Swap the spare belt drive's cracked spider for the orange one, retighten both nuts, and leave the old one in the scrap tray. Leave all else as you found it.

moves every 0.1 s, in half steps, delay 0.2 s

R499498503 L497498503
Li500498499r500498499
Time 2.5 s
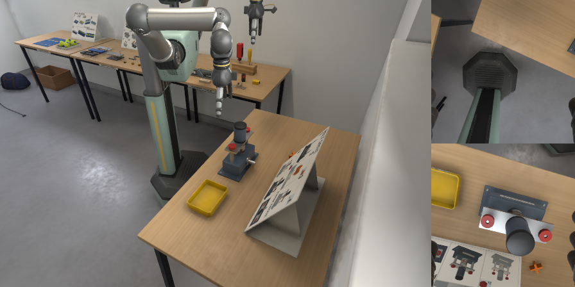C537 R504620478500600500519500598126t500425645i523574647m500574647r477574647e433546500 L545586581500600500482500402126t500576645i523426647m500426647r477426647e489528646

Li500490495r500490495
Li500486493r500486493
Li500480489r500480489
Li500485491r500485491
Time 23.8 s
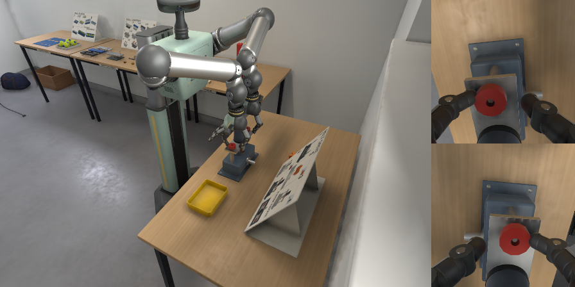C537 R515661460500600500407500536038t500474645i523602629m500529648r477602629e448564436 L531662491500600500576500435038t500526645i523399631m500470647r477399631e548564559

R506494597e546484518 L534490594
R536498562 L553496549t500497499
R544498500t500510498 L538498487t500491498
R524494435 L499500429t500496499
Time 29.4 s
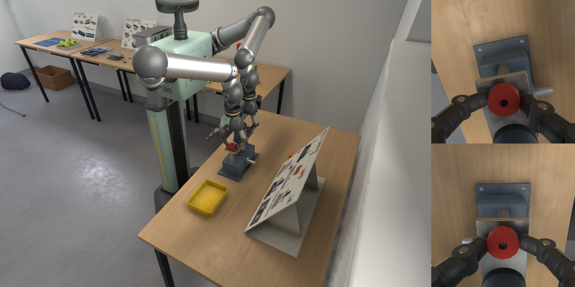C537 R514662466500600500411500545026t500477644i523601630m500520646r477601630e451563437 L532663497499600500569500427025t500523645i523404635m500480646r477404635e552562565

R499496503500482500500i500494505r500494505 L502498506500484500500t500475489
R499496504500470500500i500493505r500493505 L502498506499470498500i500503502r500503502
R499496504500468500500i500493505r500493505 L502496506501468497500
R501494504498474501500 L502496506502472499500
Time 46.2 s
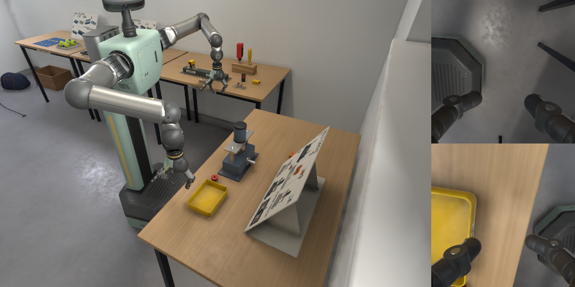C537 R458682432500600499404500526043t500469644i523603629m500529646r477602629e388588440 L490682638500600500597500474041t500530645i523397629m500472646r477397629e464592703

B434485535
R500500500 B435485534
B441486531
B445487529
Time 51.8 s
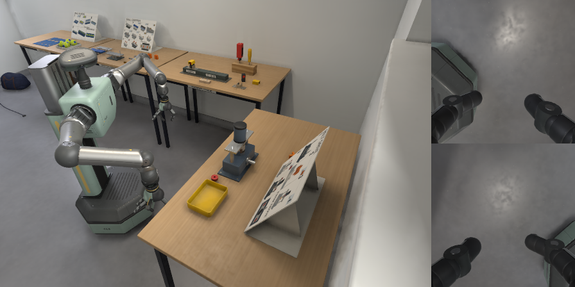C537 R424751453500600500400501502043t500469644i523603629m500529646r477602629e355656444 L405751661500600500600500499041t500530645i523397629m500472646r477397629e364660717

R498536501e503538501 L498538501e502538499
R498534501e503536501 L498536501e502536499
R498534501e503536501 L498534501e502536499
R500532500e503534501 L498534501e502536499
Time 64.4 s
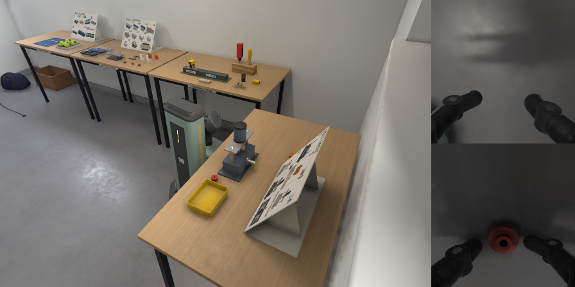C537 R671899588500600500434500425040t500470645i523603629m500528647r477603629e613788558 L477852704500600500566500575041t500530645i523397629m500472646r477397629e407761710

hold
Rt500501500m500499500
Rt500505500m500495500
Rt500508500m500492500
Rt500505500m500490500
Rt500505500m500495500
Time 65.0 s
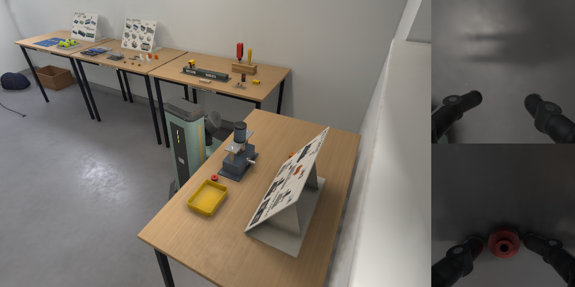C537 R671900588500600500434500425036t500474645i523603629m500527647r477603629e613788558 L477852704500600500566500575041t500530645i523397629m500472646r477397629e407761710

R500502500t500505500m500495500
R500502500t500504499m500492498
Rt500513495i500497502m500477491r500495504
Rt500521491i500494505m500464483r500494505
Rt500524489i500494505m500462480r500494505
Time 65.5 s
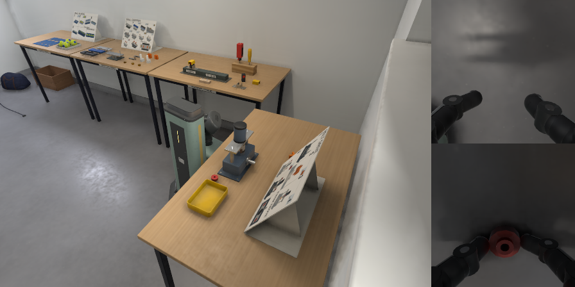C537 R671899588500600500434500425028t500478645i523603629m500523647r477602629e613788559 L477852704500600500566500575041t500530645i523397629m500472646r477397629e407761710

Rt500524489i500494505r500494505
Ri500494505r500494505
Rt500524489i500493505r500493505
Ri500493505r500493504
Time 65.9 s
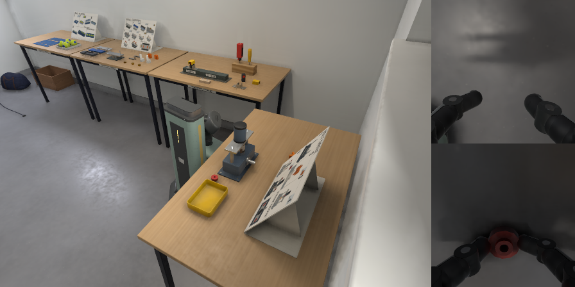C537 R671900588501600500434500425025t500479644i523595635m500521646r477595635e613788558 L477852704500600500566500575041t500530645i523397629m500472646r477397629e407761710

R499498498
R499488498i500496502r500494503
R497472499i500499501r500493504
R490452497i500499501r500493504
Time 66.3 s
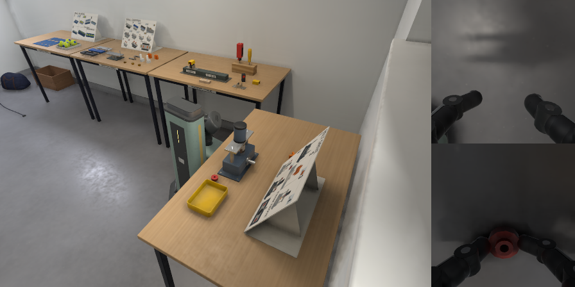C537 R671900588500600500434500425025t500479644i523588640m500521646r477587640e613788558 L477852704500600500566500575041t500530645i523397629m500472646r477397629e407761710

R480440496i500497501r500494503
R467426490i500500499
R456418488
R452412489
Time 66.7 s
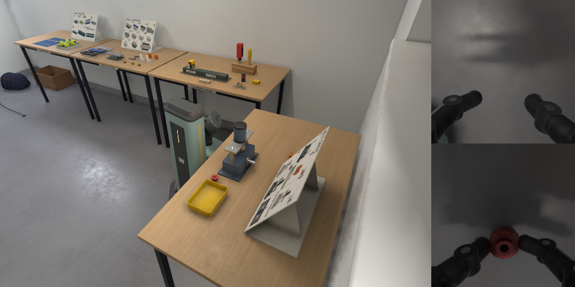C537 R668889587501600500434501425025t500479644i523585643m500521646r477580644e614778547 L477852704500600500566500575041t500530645i523397629m500472646r477397629e407761710

R453414493
R453416493
R452418491
R456426490
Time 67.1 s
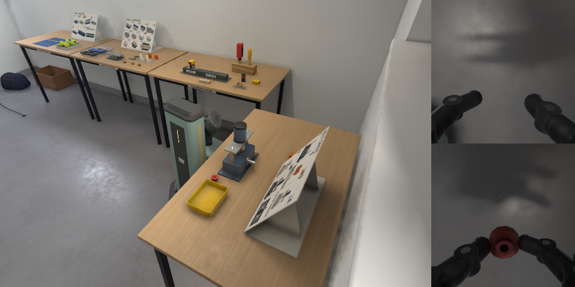C537 R658870585501600500434501425025t500479644i523583644m500521646r477579645e612770531 L477852704500600500566500575041t500530645i523397629m500472646r477397629e407761710

R465434491e490478470
R472450493e493474486
R480468496e495478491
R489484498
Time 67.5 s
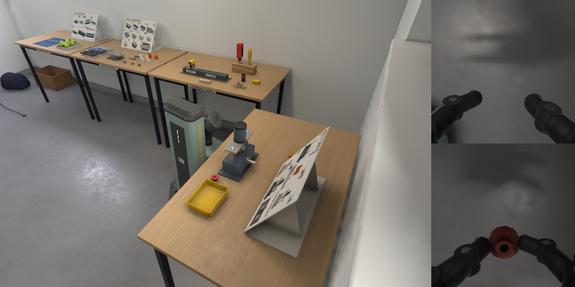C537 R649855583501600500434501425024t500479644i523583644m500521646r477579645e610765523 L477852704500600500566500575041t500530645i523397629m500472646r477397629e407761710

hold
hold
hold
B499501499
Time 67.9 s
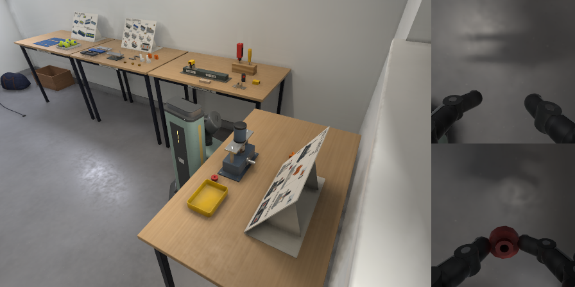C537 R647852583501600500434500425024t500479644i523583644m500521646r477579645e609763523 L477852704500600500566500575041t500530645i523397629m500472646r477397629e407761710

B495503496
B489505491
B482508486
B476511482
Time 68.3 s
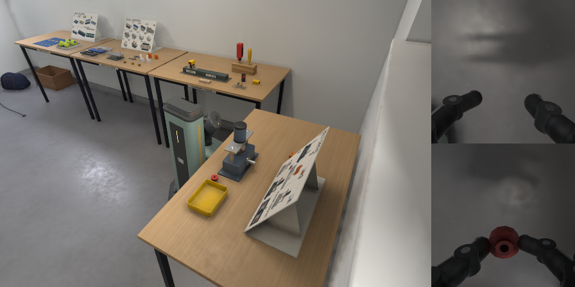C537 R645852579500600500433500426024t500479644i523583644m500521646r477579645e606763520 L476853703500600500567500574041t500530645i523397629m500472646r477397629e407761710

B471514478
B467517473
B462520469
B458522466
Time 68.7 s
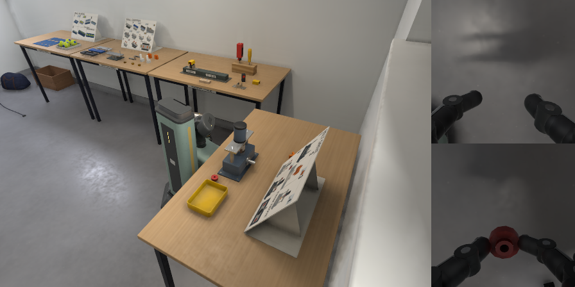C537 R632852562500600500428500431024t500479644i523583644m500521646r477579645e589763506 L472852697500600500572500570041t500530645i523397629m500472646r477397629e403761709

B452524462
B448526459
B446528457
B444530454
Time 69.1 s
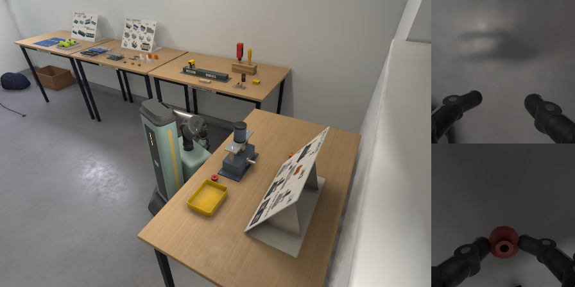C537 R607852536500600500420500440024t500479644i523583644m500521646r477579645e558763485 L464852688500600500579500561041t500530645i523397629m500472646r477397629e397761708

B440532451
B439532451
B438533450
B437534449
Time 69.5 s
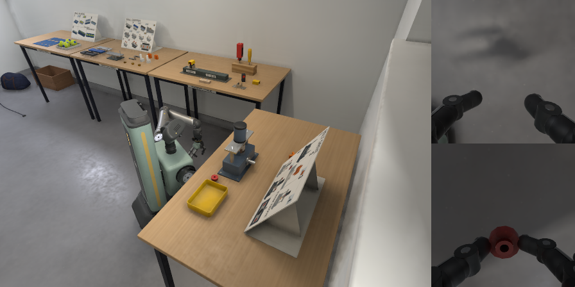C537 R572852507500600500412500452024t500479644i523583644m500521646r477579645e516763464 L452852678500600500587500549041t500530645i523397629m500472646r477397629e389761708

R498496501 B437534448
B437534448
B438533450
B440531452
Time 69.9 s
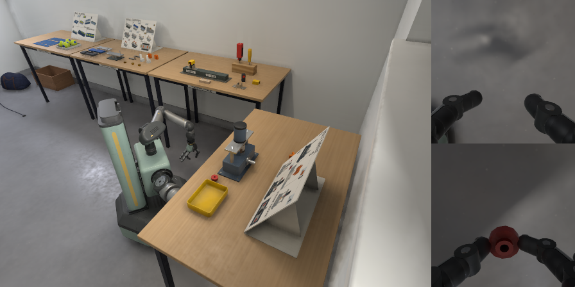C537 R529852482500600500406500466024t500479644i523583644m500521646r477579645e467763448 L439852670500600500594500534041t500530645i523397629m500472646r477397629e381761709

B441531452
B443530454
B447528458
B450526459
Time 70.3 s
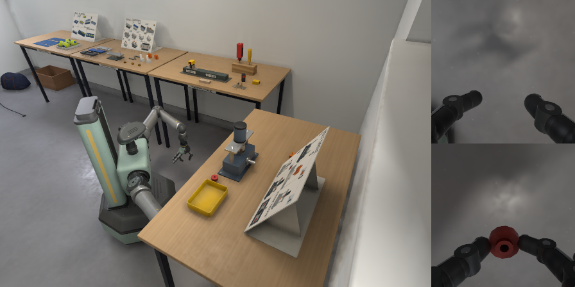C537 R487852465500600500402500481024t500479644i523583644m500521646r477579645e420763440 L424852664500600500598500520041t500530645i523397629m500472646r477397629e373761711

B454524462
B458521466
B462519470
B467516474
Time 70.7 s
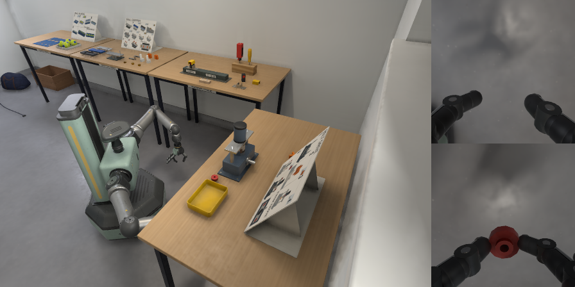C537 R451852456500600500400500492024t500479644i523583644m500521646r477579645e382763439 L413852661500600500600500508041t500530645i523397629m500472646r477397629e368762714

B473514478
B478511482
B484508487
B489505491
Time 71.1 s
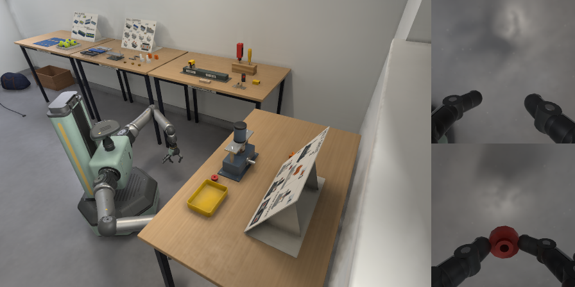C537 R430852453500600500400500499024t500479644i523583644m500521646r477579645e360763441 L406852660500600500600500501041t500530645i523397629m500472646r477397629e364761716

B495502496
hold
hold
hold
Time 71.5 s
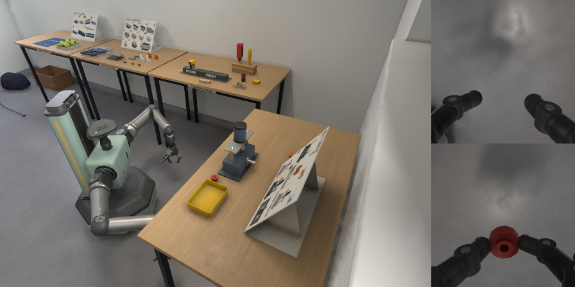C537 R425852452500600500400500501024t500479644i523583644m500521646r477579645e355763441 L404852660500600500600500500041t500530645i523397629m500472646r477397629e364762716

hold
R500496500 L500496500
R500490500e503492501 L500492500e502492499
R500482500e503484501 L500484500e502484499
R500476500e502478499 L500478500e502478499
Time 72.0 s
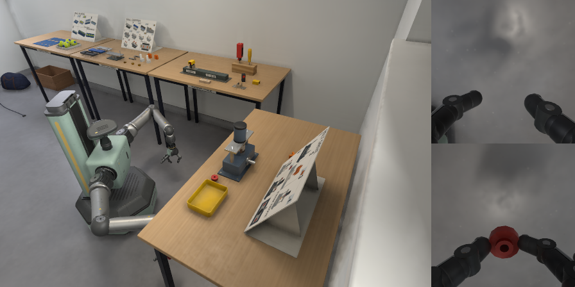C537 R425852452500600500400500501024t500479644i523583644m500521646r477579645e355763441 L405852660500600500600500500041t500530645i523397629m500472646r477397629e364761716

R498472501e502472499 L498472501e501474497
R498466501e501466502 L498468501e500468500
R500458500e501466502 L500460500e500464500
R500454500e502466499 L500454500e500464500
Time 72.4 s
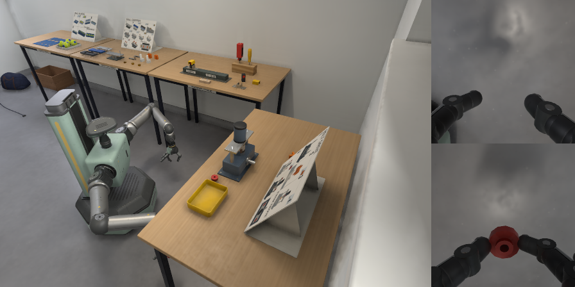C537 R425846452500600500400500501024t500479644i523583644m500521646r477579645e355757441 L404847660500600500600500500041t500530645i523397629m500472646r477397629e363755716

R500454500e503460501 L498454501e502460499
R498454501e503456501 L498456501e502456499
R501452502e503454501 L500454500e502454499
R498454501e503454501 L500454500e502456499
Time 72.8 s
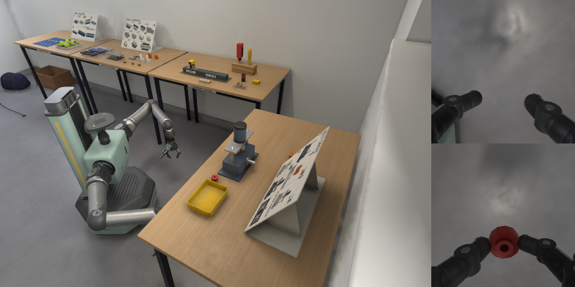C537 R425837452500600500400500501024t500479644i523583644m500521646r477579645e355748441 L404837660500600500600500500041t500530645i523397629m500472646r477397629e363746716

R500454500e503454501 L500456500e502456499
R500458500e503458501 L500458500e502458499
R498458501e503460501 L500458500e502460499
R498456501e500460500 L498456501e502458499
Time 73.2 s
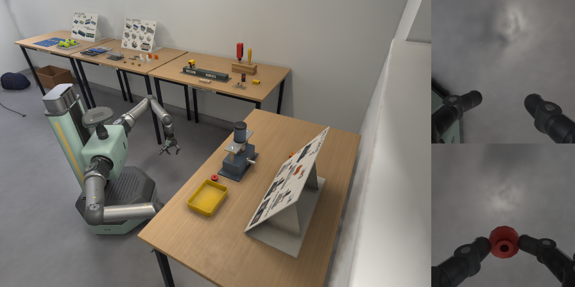C537 R425827452500600500400500501024t500479644i523583644m500521646r477579645e355738441 L404827660500600500600500500041t500530645i523397629m500472646r477397629e363736716

R498454501e503458501 L498456501e502458499
R500456500e503456501 L500456500e502458499
R500458500e503456501 L500460500e502458499
R498456501e503458501 L498458501e502458499
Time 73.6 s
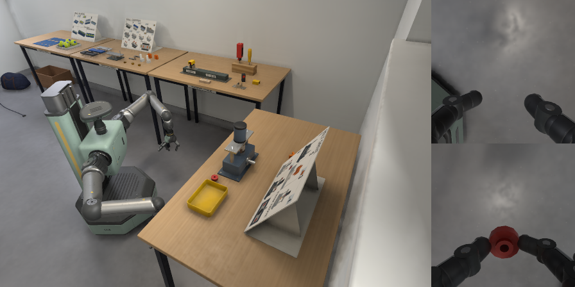C537 R425817452500600500400500501024t500479644i523583644m500521646r477579645e355729441 L404818660500600500600500500041t500530645i523397629m500472646r477397629e363727716

R498452501e503458501 L498454501e500456500
R500454500e503458501 L500456500e502458499
R500460500e503460501 L500460500e502460499
R500464500e503462501 L500464500e502462499
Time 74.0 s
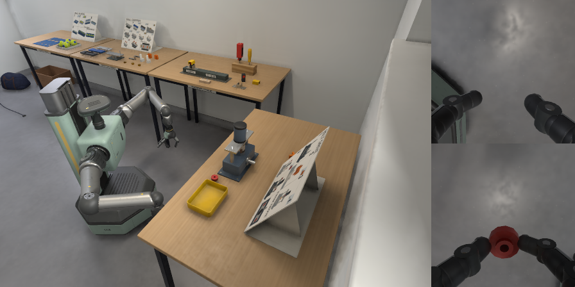C537 R425808452500600500400500501024t500479644i523583644m500521646r477579645e355720441 L404808660500600500600500500041t500530645i523397629m500472646r477397629e363717716

R498462501e503464501 L498464501e502464499
R498460501e503462501 L498462501e502464499
R498458501e503460501 L498460501e502462499
R501456502e503460501 L500456500e502460499
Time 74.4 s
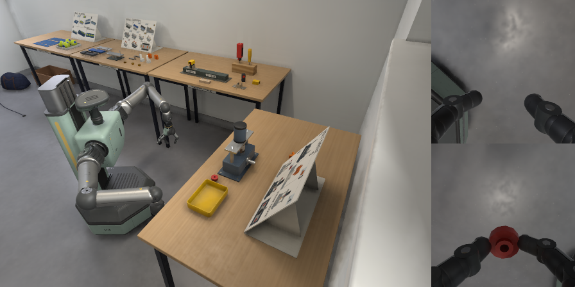C537 R425799452500600500400500501024t500479644i523583644m500521646r477579645e355711441 L404800660500600500600500500041t500530645i523397629m500472646r477397629e363709716

R500460500e503462501 L500460500e502460499
R498464501e503464501 L498464501e502464499
R498462501e503462501 L498464501e502462499
R498456501e503460501 L500458500e502460499
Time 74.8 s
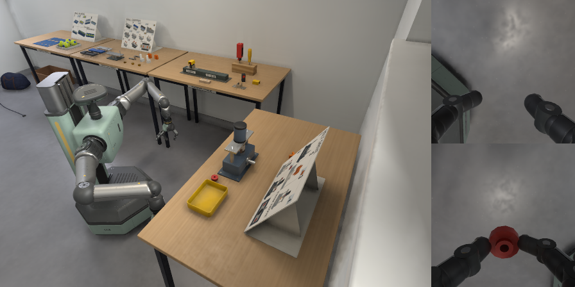C537 R425791452500600500400500501024t500479644i523583644m500521646r477579645e355703441 L404791660500600500600500500041t500530645i523397629m500472646r477397629e363701716

R498458501e503462501 L500460500e502462499
R500460500e503462501 L498462501e502464499
R500464500e503462501 L498464501e502464499
R498464501e503464501 L498464501e502464499
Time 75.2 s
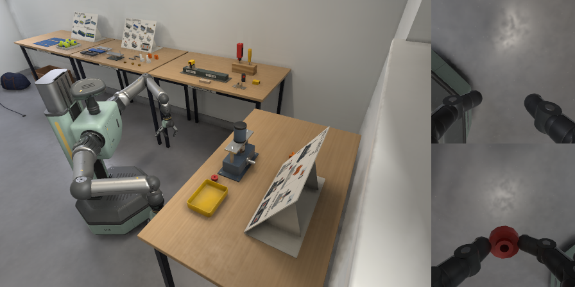C537 R425782452500600500400500501024t500479644i523583644m500521646r477579645e355694441 L405783660500600500600500500041t500530645i523397629m500472646r477397629e363692716

R498460501e503462501 L500462500e502462499
R498460501e503464501 L501462502e502464499
R501460502e503462501 L501460502e502462499
R500462500e504462501 L498462501e502462499
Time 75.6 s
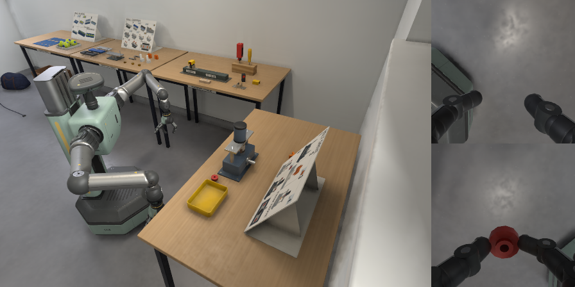C537 R425774452500600500400500501024t500479644i523583644m500521646r477579645e355686441 L405775660500600500600500500041t500530645i523397629m500472646r477397629e363684716

R498458501e503458501 L498460501e502460499
R498458501e503460501 L498460501e502460499
R498456501e503460501 L498458501e502458499
R498456501e503458501 L498456501e502458499
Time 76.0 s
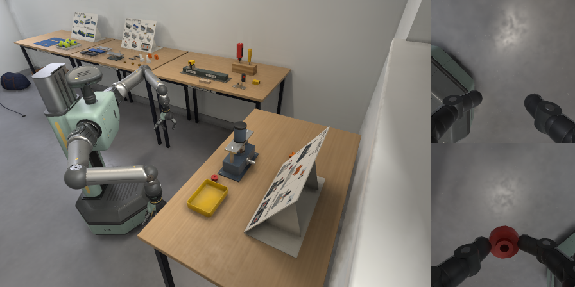C537 R425766452500600500400500501024t500479644i523583644m500521646r477579645e355677441 L405766660500600500600500500041t500530645i523397629m500472646r477397629e363675716

R498458501e503458501 L500458500e504458499
R498462501e505458502 L498464501e504460499
R500468500e505460502 L498470501e504462499
R501476502e505472502 L498476501e504472499
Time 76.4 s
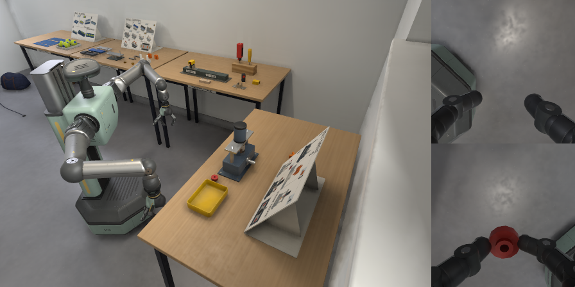C537 R425757452500600500400500501024t500479644i523583644m500521646r477579645e355668441 L405757660500600500600500500041t500530645i523397629m500472646r477397629e363666716

R498482501e503482501 L500482500e505482496
R498488501 L500488500
hold
hold
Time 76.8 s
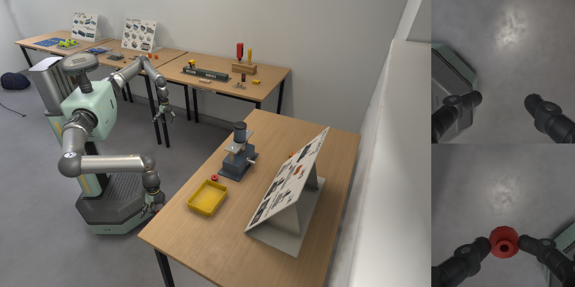C537 R425752452500600500400500501024t500479644i523583644m500521646r477579645e355664441 L405753660500600500600500500041t500530645i523397629m500472646r477397629e364662716

hold
L498498501
R498494501 L498496501
R498486501e503488501 L498488501e502490499
R498478501e503478501 L498480501e504478499
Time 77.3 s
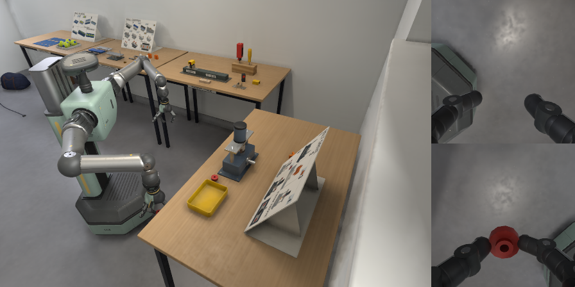C537 R425752452500600500400500501024t500479644i523583644m500521646r477579645e355664441 L405752660500600500600500500041t500530645i523397629m500472646r477397629e363662716

R498472501e504472501 L498472501e503470497
R498464501e503466501 L498466501e502466499
R500456500e503460501 L498458501e502460499
R500448500e503454501 L498450501e502456499
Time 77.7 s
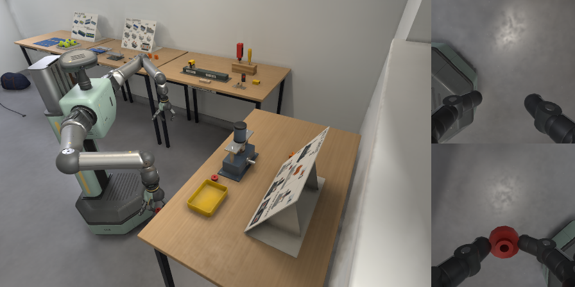C537 R425746452500600500400500501024t500479644i523583644m500521646r477579645e355658441 L405746660500600500600500500041t500530645i523397629m500472646r477397629e363656716

R498442501e503452501 L500442500e502452499
R498448501e503454501 L498448501e502454499
R498452501e503454501 L498452501e502454499
R498454501e505454502 L498456501e502456499
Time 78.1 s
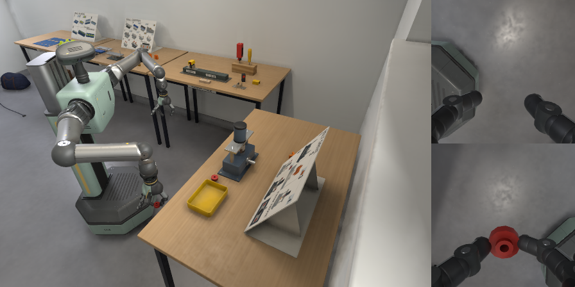C537 R425735452500600500400500501024t500479644i523583644m500521646r477579645e355648441 L405735660500600500600500500041t500530645i523397629m500472646r477397629e363645716

R498456501e505456502 L500458500e504456499
R498456501e503458501 L498458501e504456499
R498454501e503456501 L498456501e502456499
R498452501e503456501 L499454503e502456499
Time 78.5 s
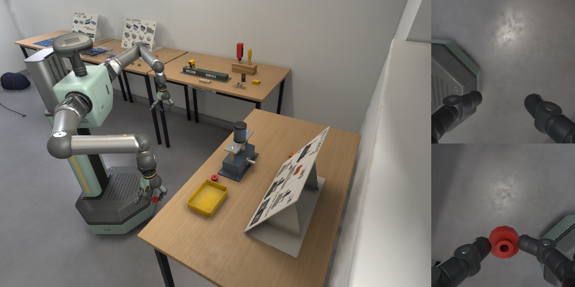C537 R425725452500600500400500501024t500479644i523583644m500521646r477579645e355638441 L405726660500600500600500500041t500530645i523397629m500472646r477397629e363636716

R498454501e505456502 L499454503e502458499
R498454501e505454502 L498452501e502456499
R499458503e505456502 L498458501e504456499
R498456501e504456501 L498458501e504456499
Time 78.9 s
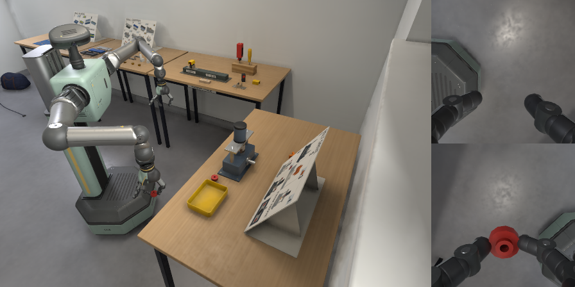C537 R425715452500600500400500501024t500479644i523583644m500521646r477579645e355628441 L405715660500600500600500500041t500530645i523397629m500472646r477397629e363626716

R498452501e503456501 L498454501e504454499
R498452501e503456501 L498454501e504456499
R498454501e505454502 L500454500e504456499
R498454501e505454502 L498456501e504456499
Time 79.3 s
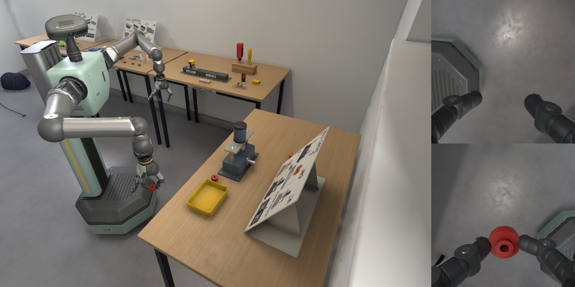C537 R425705452500600500400500501024t500479644i523583644m500521646r477579645e355618441 L405706660500600500600500500041t500530645i523397629m500472646r477397629e363616716

R499452503e505454502 L498454501e502454499
R498452501e503456501 L498454501e502454499
R498456501e503456501 L498456501e504456499
R498456501e505456502 L498456501e504456499
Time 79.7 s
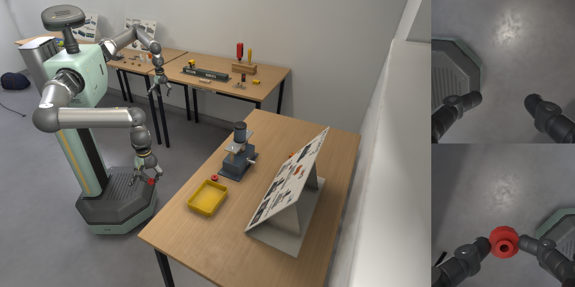C537 R425695452500600500400500501024t500479644i523583644m500521646r477579645e355608441 L405696660500600500600500500041t500530645i523397629m500472646r477397629e363606716

R498454501e505456502 L498456501e504456499
R498456501e505456502 L498458501e504456499
R498464501e505456502 L498464501e504458499
R498472501e505466502 L498472501e504468499
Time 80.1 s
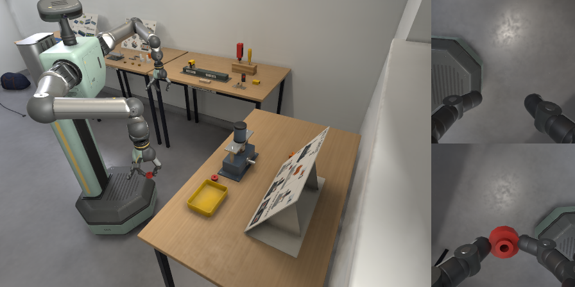C537 R425686452500600500400500501024t500479644i523583644m500521646r477579645e355598441 L405686660500600500600500500041t500530645i523397629m500472646r477397629e363596716

R499480503e504480501 L498482501e504480499
R498490501e503490501 L498492501
Re503496501
hold
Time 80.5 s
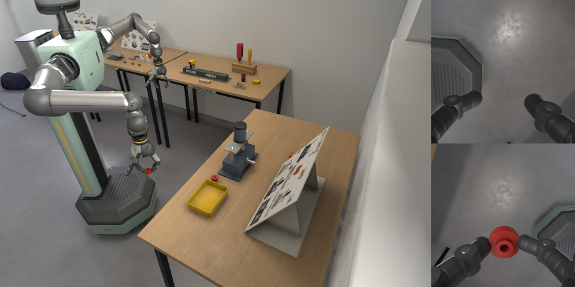C537 R425682452500600500400500501024t500479644i523583644m500521646r477579645e355593441 L405683660500600500600500500041t500530645i523397629m500472646r477397629e364592716

hold
hold
R498468507503500501500 L498472501497500499500m500501500e492482501
R496440514507502502500e504476505 L497444499495502498500t500497500i500502501m500506499r500502501
